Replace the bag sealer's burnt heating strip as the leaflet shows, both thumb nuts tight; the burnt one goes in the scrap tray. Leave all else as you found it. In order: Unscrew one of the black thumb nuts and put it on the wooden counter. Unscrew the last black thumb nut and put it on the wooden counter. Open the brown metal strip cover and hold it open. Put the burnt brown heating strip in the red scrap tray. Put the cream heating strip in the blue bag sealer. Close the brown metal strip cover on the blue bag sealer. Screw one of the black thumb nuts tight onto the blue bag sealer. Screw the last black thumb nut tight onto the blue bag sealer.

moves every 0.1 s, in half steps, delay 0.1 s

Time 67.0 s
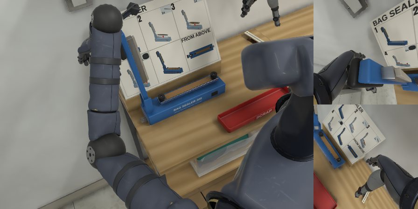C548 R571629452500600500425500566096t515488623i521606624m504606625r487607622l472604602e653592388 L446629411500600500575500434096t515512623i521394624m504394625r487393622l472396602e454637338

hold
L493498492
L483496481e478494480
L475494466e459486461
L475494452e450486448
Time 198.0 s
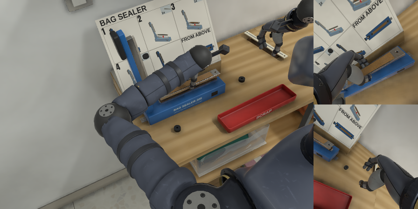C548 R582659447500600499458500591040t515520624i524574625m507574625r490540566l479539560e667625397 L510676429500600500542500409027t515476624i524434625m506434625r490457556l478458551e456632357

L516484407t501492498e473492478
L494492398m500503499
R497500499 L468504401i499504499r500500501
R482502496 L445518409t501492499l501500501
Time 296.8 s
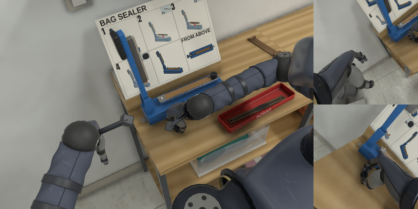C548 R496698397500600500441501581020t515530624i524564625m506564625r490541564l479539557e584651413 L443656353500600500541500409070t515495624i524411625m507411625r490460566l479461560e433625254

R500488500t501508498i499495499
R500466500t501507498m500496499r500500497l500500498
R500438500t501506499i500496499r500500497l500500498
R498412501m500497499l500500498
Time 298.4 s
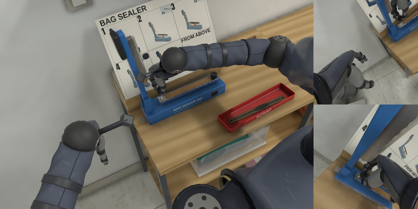C548 R483671421500600500454500589020t515529624i524563625m506564625r490542558l478541553e574634412 L443656353500600500541500409070t515495624i524411625m507411625r490460566l479461560e433625254

hold
hold
R500512500
R501524502
R501526502
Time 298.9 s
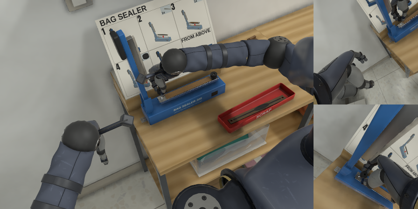C548 R483673421500600500454500589020t515529624i524563625m506564625r490542558l478541553e574636412 L443656353500600500541500409070t515495624i524411625m507411625r490460566l479461560e433625254

R501522502
R501516502
R503510501
R502504499
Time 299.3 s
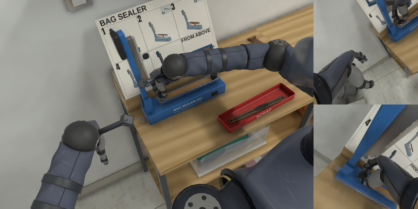C548 R484677421500600500454500589020t515529624i524563625m506564625r490542558l478541553e575638412 L443656353500600500541500409070t515495624i524411625m507411625r490460566l479461560e433625254

R502504499
hold
hold
R500500500
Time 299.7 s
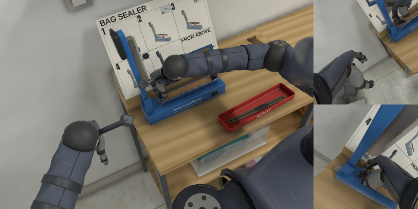C548 R484677421500600500454500589020t515529624i524563625m506564625r490542558l478541553e575638412 L443656353500600500541500409070t515495624i524411625m507411625r490460566l479461560e433625254

hold
hold
hold
R500502500t501509497i499496499m500496499
R500506500t501510497i499495499l501501499
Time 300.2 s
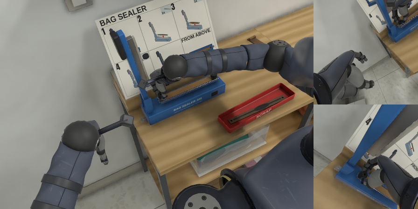C548 R484677421500600500454500589020t515529624i524563625m506564625r490542558l478541553e575638412 L443656353500600500541500409070t515495624i524411625m507411625r490460566l479461560e433625254

R500506500t501511497i499494499m500494498r500501499
R500506500500504500500
R500504500500524500500l500500499
R500502500500546500500r499500499e464490483
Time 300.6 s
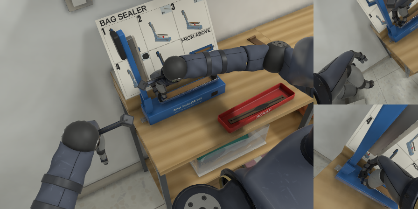C548 R483679421500600500455500589019t515529624i524563626m506563625r490543557l479542552e575639412 L443656353500600500541500409070t515495624i524411625m507411625r490460566l479461560e433625254

R500502500500554500500e457470481
R500502500500548500500t501507498i499496499m500497499r500500499e462454483
R501502502500506500500t501502500i500499500m500499500r501500500
R501502502500458500500t501499500i500501500m500501500
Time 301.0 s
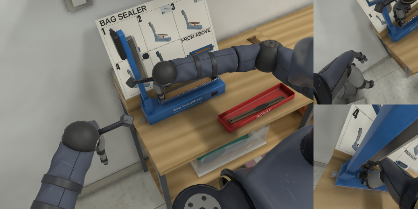C548 R483679421500600500489500599019t514529624i524563625m507563625r490543556l478542551e567632409 L443656353500600500541500409070t515495624i524411625m507411625r490460566l479461560e433626254

R503502501500420500500t501498500i500503500m500502500e565498534
R503502501500400500500t500501500i500501500m500501500
R500500500500392500500t499500500i500501500m500501500
R500498500498394501500t499503500i499498499m500498500r499497510l501497509e559498522
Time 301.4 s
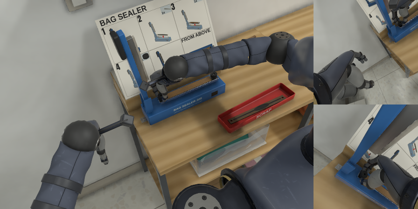C548 R484679421501600500434501575023t516527624i524565626m507565625r491543556l478542551e582633416 L443656353500600500541500409070t515495624i524411625m507411625r490460566l479461560e433625254

R500496500499410503500t500504499i499497499m500499500r499497509l501497508
R501496502501432504500t500508498i499494499m500497499r499499506l500499505
R500496500501482502500t501511497i499493498m500496498r500501498l500501498
R500498500500536500500t500508498i499494499m500497499r500500497
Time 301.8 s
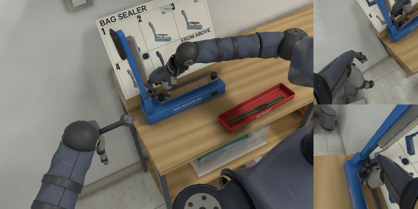C548 R484679422501600500404501528020t516530624i524565626m506564625r490540564l479539558e587633417 L443656353500600500541500409070t515495624i524411625m507411625r490460566l479461560e433626254

R499498498500574500500t500508498m500496499r500500497
R500498500501594502500r500500497l501501498
R498498501501604502500t502509498l501501498
R498498501500608500500l500500498
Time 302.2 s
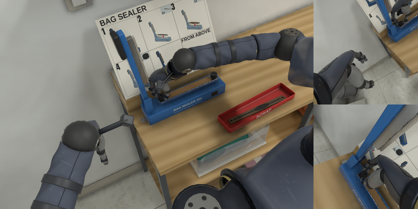C548 R484679421500600500434500576019t514530624i524564626m507563625r490541560l479540555e578632414 L443656353500600500541500409070t515495624i524411625m507411625r490460566l479461560e433626254

R498498501502594499500t501504499i500498499m500499499r500500501l500499500
R500498500502572499500t500500499i500501500m500501500l500499502
R500498500500522500500t500499500i500503500m500503500e481494490
R500498500499468498500t501498500i500504500m500504500l500500501
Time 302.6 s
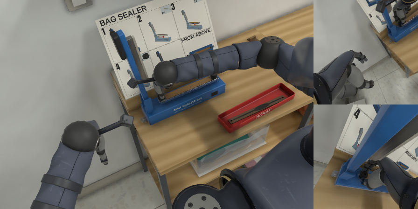C548 R483679421500600500487500599021t514528624i524563625m507563625r490541560l479540554e567632409 L443656353500600500541500409070t515495624i524411625m507411625r490460566l479461560e433626254

R503498501499426498500t501497500i500505500m500504500
R503502501500402500500t500499500i500502500m500501500e576502537
R503502501498394501500
R502500499498394501500t501502501i500498500m500499501r500500505l501499504e566504524
